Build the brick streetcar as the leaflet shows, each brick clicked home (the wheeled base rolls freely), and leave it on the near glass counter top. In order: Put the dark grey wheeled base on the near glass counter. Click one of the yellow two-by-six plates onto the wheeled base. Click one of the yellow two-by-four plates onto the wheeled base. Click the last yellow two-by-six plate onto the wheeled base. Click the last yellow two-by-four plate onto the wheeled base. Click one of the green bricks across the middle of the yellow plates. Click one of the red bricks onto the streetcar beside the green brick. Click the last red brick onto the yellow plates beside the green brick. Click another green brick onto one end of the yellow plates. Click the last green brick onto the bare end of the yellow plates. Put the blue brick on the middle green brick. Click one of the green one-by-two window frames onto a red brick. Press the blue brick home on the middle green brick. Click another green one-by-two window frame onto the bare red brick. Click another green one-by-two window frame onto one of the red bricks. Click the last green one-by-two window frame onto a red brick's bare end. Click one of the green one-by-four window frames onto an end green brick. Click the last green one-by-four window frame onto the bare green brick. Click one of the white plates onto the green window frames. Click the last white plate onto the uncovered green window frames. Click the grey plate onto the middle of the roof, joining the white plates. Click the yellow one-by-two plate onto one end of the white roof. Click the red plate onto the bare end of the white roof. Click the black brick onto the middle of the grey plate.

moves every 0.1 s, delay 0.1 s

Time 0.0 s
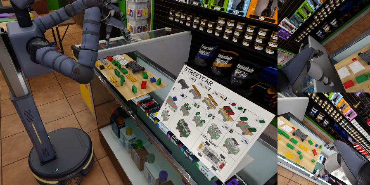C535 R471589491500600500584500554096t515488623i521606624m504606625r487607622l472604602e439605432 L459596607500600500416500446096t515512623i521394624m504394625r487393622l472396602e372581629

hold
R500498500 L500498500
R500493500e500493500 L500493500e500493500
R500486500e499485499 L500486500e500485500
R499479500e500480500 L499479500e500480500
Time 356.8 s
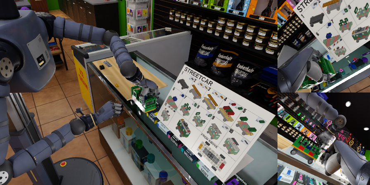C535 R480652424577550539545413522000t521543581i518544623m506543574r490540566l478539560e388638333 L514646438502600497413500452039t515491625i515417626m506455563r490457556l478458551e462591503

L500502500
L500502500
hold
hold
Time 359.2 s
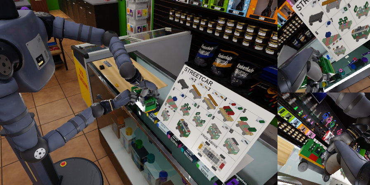C535 R498653449582549531546413518000t521544580i517550625m506543574r490540566l478539560e402648364 L514648437503600496412501452038t514489624i515417625m506455563r490458556l478458551e461592502

hold
hold
L501508501
Ri500498499 L501505501
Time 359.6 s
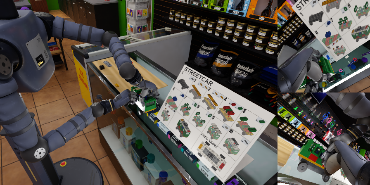C535 R499653449582549531546413518000t521544580i517550625m506543574r490540566l478539560e402648364 L514648437503600496412501452038t514489624i515417625m506455563r490458556l478458551e461592502

L501503501
Ri500497499 L501502500e501496499
R502501500i500497499
R501497499
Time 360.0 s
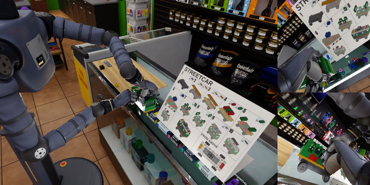C535 R499653449582549531546413518000t521544580i517549625m506543574r490540566l478539560e402648364 L514648437502600496412500452038t514489624i515417625m506455563r490458556l478458551e461591502

R501492500 L501502501
R501487500
R500487500
R499492499
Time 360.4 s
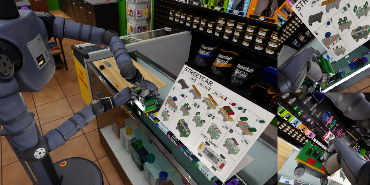C535 R499649449581550530547413518000t521544580i518545624m506543574r490540566l478539560e402648364 L514648437502600496412500452038t514489624i515417625m506455563r490458556l478458551e462591502

R491496494i500502501
R482499488500499500500 Lt503470495i503531494r500499500
R476502481500497500500
R474503475500496500500
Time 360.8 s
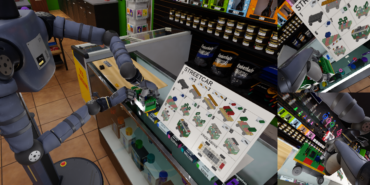C535 R494648446581550531546413518000t521544580i518547624m506543574r490540566l478539560e398648361 L514648437502600496412500452038t514489624i515417625m506455563r490457556l478458551e462591502

R476504470500496500500
R480505468501496500500
R485506470500496500500
R489506473500497500500
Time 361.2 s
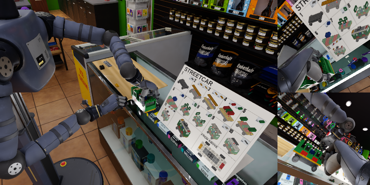C535 R484649433579550536545413521000t521544580i518547624m506543574r490540566l478539560e390644346 L514648437502600496412500452038t514490624i515417625m506455563r490457556l478458551e462591502

R493505477500498500500
R495504481500498500500
R497502489
hold
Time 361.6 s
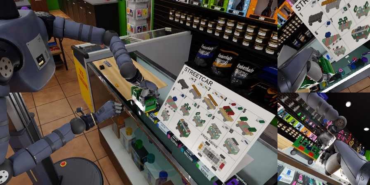C535 R480651424577550539545413523000t521544580i518547624m506543574r490540566l478539560e388639334 L514648437502600496412500452038t514490624i515417625m506455563r490457556l478458551e462591502

hold
R501501501
hold
hold
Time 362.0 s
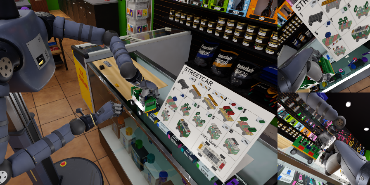C535 R480652424577550539544413523000t521544580i518547624m506543574r490540566l478539560e388638333 L514648437502600496412500452038t514490624i515417625m506455563r490457556l478458551e462591502

L500501500t503474496i503526496
L500500500t501489499i501511499
L500498501t500501500i500499500
L500496501t499502500i499498500
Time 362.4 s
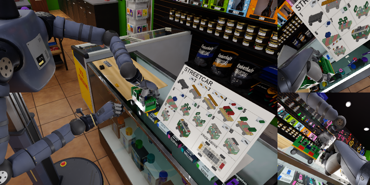C535 R480652424577550539544413523000t521544580i518547624m506543574r490540566l478539560e388638333 L514648437502600497412500452039t515490624i515417625m506455563r490457556l478458551e462591502

L500492500t500503500i500497500
L500488500t500503500i500497500
L500483500t500506500i500494500m500501504r500502504l500501503
L499479501t500504500i500496500m500501507r500501503
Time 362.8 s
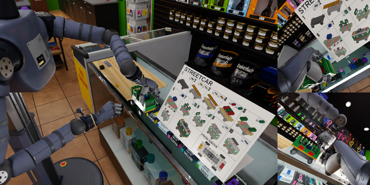C535 R480652424577550539544413523000t521544580i518547624m506543574r490540566l478539560e388638333 L514644437502600496412500452045t515494624i515413625m506455563r490457556l478458551e462589503

L497480509m500501507r500502507l501502506
L495484519m500500506r500500504l500501503
L492490531m500500504r500500504
L489495539m500500503r500500502l500500502e491494537
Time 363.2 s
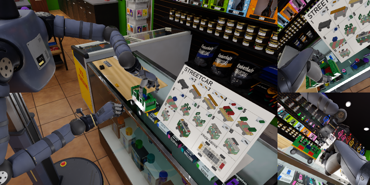C535 R480652423577550539545413523000t521544580i518547624m506543574r490540566l478539560e388638333 L512637443502600497412500452049t515497624i515410625m506457572r490459563l478460556e462586507

Re502500498 L486498546501499500500r500500502e486494543
L485499550e482495545
L485501550r500501501l501500501
L485502550500500501500t500499500r500501501l501500501
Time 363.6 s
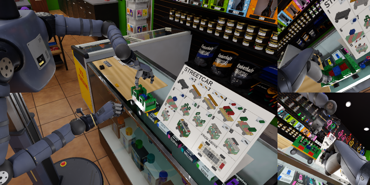C535 R481652424577550539544413523000t521544580i518547624m506543574r490540566l478539560e388638333 L507636463503600497413501451049t515497624i515410625m506457574r490459565l478460558e456584525

L485503551500499501500
L485504551l500501501
L485504550e466494538
L485505550501500501500e464491536
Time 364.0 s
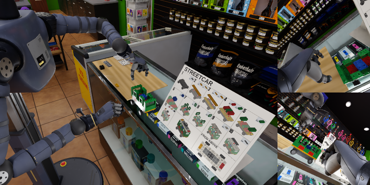C535 R480652424577550539544413523000t521544580i518547624m506543574r490540566l478539560e388638333 L500637484502600497413500450048t515497624i515410625m506457574r490460566l479461559e444584544

L486505550501499501500e462491534
L485506550
L485505550
L485505550
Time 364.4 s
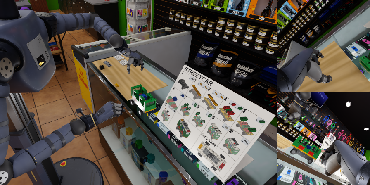C535 R480652424577550539545413523000t521544580i518547624m506543574r490540566l478539560e388638333 L494639506501600498414500449048t515497624i515410625m506457574r490460566l479461559e427580558

L485505550
L485505550501499500500
L486505550
L486506550
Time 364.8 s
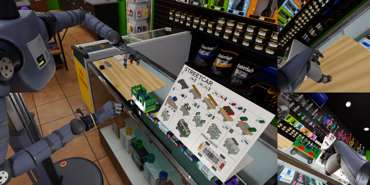C535 R480652424577550539544413523000t521544580i518547624m506543574r490540566l478539560e388638333 L488642528501600499414500449048t515497624i515410625m506457574r490460566l479461559e408577568

L485506551500499501500
L485506551
L486505550
L485505550
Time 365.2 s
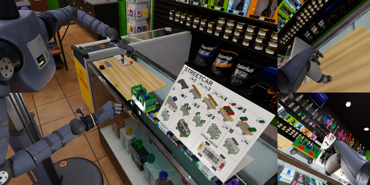C535 R480652424577550539544413523000t521544580i518547624m506543574r490540566l478539560e388638333 L482644549500600499414499448048t515497624i515410625m506457574r490460566l479461559e392573572

L485505550501499500500
L485505549
L486505546
L488505542
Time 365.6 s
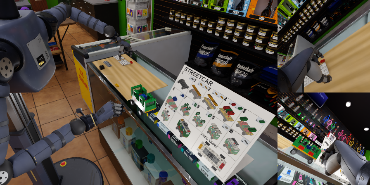C535 R480652424577550539544413523000t521544580i518547624m506543574r490540566l478539560e388638333 L475646571500600500415500448048t515497624i515410625m506457574r490460566l479461559e381568572

L490505535
L492505529
L494506521
L495506514
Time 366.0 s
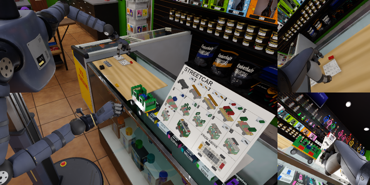C535 R480652424577550539544413523000t521544580i518547624m506543574r490540566l478539560e388638333 L471649585500600499415500448048t515497624i515410625m506457574r490460566l479461559e377566572

L497504507
hold
hold
hold
Lt500501500i500499500
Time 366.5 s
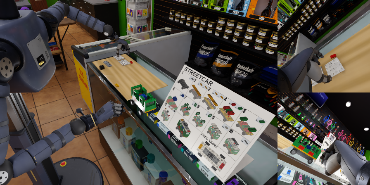C535 R480652424577550539544413523000t521544580i518547624m506543574r490540566l478539560e388638333 L470650588500600500415500448048t515497624i515410625m506457574r490460566l479461559e377566572

Lt500504500i500496500
Lt500509500i500490500
Lt500513499i500487499
Lt500511499i500491498
hold
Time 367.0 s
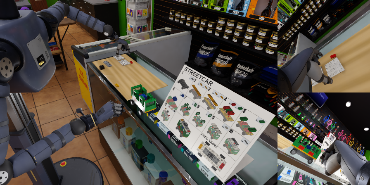C535 R480652424577550539544413523000t521544580i518547624m506543574r490540566l478539560e388638333 L470650588500600500415500448063t515506624i515398625m506457574r490460566l479461559e377566572

hold
hold
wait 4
Lt500488501i500508501
Lt500484500i500512501
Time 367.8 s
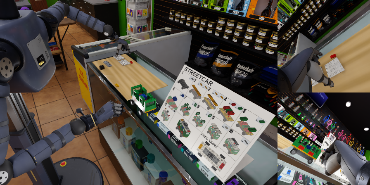C535 R480652424577550539544413523000t521544580i518547624m506543574r490540566l478539560e388638333 L470650588500600500415500448069t515511623i515397625m506457574r490460566l479461559e377566572

Lt500485497i500510500
Lt500489491i500505498
Lt501490486i500508488
Lt500497495i500510485
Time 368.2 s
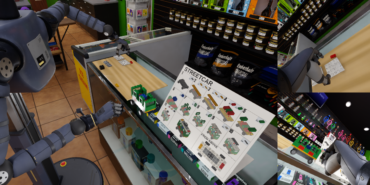C535 R480652424577550539544413523000t521544580i518547624m506543574r490540566l478539560e388638333 L470650588500600500415500448042t515491618i515411625m506457574r490460566l479461559e377566572

Lt500497494i500503492
Li500500498
L500503500t500495496i500501502m500500499
L500510500500499500500t500500499i500502497m500499500
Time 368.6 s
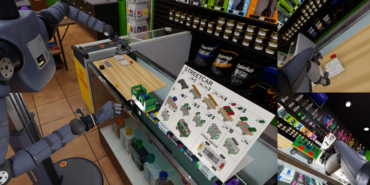C535 R480652424577550539544413523000t521544580i518547624m506543574r490540566l478539560e388638333 L470650588500600500415500448034t515486610i515418614m506457574r490460566l479461559e377566572

L500518500t500498500i501503499m500500499
L500524500t500493500i501508499m500500498r500500498l500499498
L500526500t501488498i502512498m500500497r500500497l501500497
L500524500t501491498i501509498m500500497r500500497l501499497
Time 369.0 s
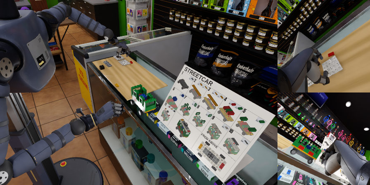C535 R480652424577550539545413523000t521544580i518547624m506543574r490540566l478539560e388638333 L470658588500600500415500447025t515481609i516425613m506456572r490460565l479461558e380568572

L499520500t500496499i500503498m500500497r500500497l501499497
L499515499t500510500i499490498m500500504r500500502l500500502
L499510499t500512501i499489499r500499503l500500502
L500504500t500510501i499491500m500500504
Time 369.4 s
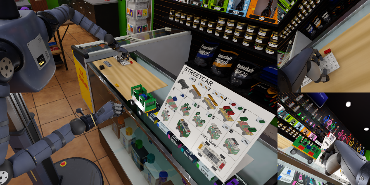C535 R480652424577550539544413523000t521544580i518547624m506543574r490540566l478539560e388638333 L470666588500600500415500447022t516479608i516427609m506457572r490460563l479461557e384571572

Lt499507502i499493502r500500502l500500502
hold
Lt499505502
L499502500t499505502i500501500
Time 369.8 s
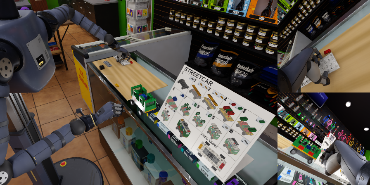C535 R480652423577550539544413523000t521544580i518547624m506543574r490540566l478539560e388638333 L471666588500600500415500447032t516485608i515418610m506456575r490460566l479461559e384571572

L499498500
L500490501t500501501
L500480501t500499500
L500474500t500498499
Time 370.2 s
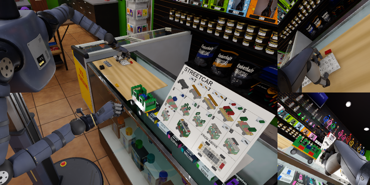C535 R481652424577550539545413523000t521544580i518547624m506543574r490540566l478539560e388638333 L470664588500600500415500447036t515489610i515419610m506456575r490460566l479461560e384570572

L500471499
L499476499
L500488500
hold
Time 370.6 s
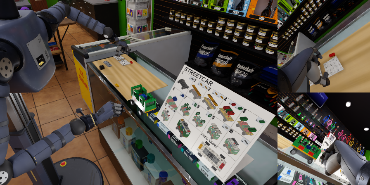C535 R480652424577550539544413523000t521544580i518547624m506543574r490540566l478539560e388638333 L470653587500600500415500447034t515487609i515419610m506456575r490460566l479461560e379567572

hold
hold
hold
L500510499500501500500
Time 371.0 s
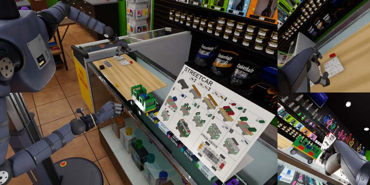C535 R480652424577550539545413523000t521544580i518547624m506543574r490540566l478539560e388638333 L470653588500600500415500447034t515487609i515419610m506456575r490460566l479461560e378567572

L500521499501502500500
L500527500
L500525500500501500500
L500520500
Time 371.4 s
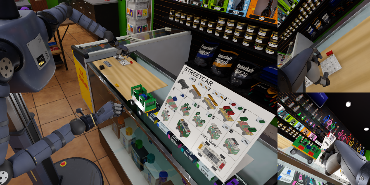C535 R480652424577550539545413523000t521544580i518547624m506543574r490540566l478539560e388638333 L470662588500600500414500448034t515487609i515419610m506456575r490460566l479461560e382569572

L500514499
L500507499
hold
Lt501500501i500501500
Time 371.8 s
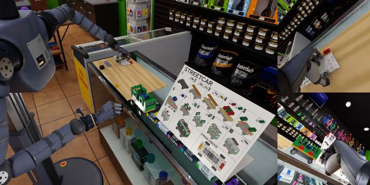C535 R480652424577550539544413523000t521544580i518547624m506543574r490540566l478539560e388638333 L470666587500600500414500449034t515487609i515419610m506456575r490460566l479461560e384571572

L500501500
Lt502495498
L500502500
Lt501495498
L500502500t499499500i500504500m500500499r500500499
L500503500t499498500i501506499m500500497r500500497l500500497
